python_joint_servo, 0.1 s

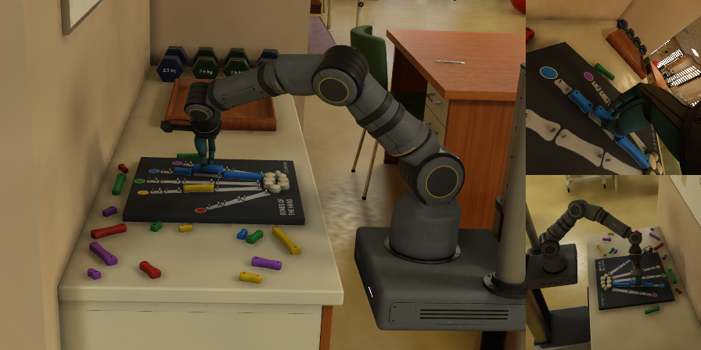R joints -9 40 -40 84 -19 55 87, 493 -270 40, -1 -7 -100, -15 -99 7, 10, tips 12 27 105, 17 49 105, 3 50 105. Torso joints 512. Base. Camera 466 1422 658, -6 -93 -35, -100 5 4
arm.servo_j([-0.155, 0.693, -0.695, 1.461, -0.337, 0.966, 1.520])
arm.gripper.move(0.010)
arm.move_thumb(0.012, 0.027, 0.105)
arm.move_index(0.017, 0.049, 0.105)
arm.move_middle(0.003, 0.050, 0.105)
torso.move(0.512)
base.move(0.000, 0.000, 0.000)

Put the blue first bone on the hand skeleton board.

arm.servo_j([-0.148, 0.691, -0.689, 1.459, -0.326, 0.969, 1.515])
arm.gripper.move(0.000)
arm.move_thumb(0.012, 0.037, 0.102)
arm.move_index(0.017, 0.044, 0.103)
arm.move_middle(0.004, 0.046, 0.104)
